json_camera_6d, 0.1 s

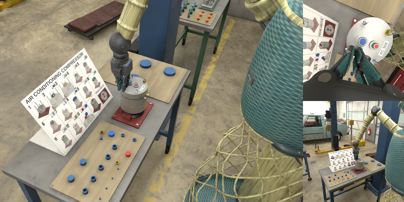R -130 -72 1218, -3 67 74, 93 29 -22, 9. Camera 991, 7 -72 -69
{"arm": {"position": [-0.130, -0.072, 1.218], "rotation": [0.365, -0.684, 0.632, 0.931, 0.289, -0.225], "gripper": 0.009}}

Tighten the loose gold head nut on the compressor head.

{"arm": {"position": [-0.130, -0.072, 1.218], "rotation": [0.366, -0.684, 0.631, 0.930, 0.290, -0.226], "gripper": 0.000}}
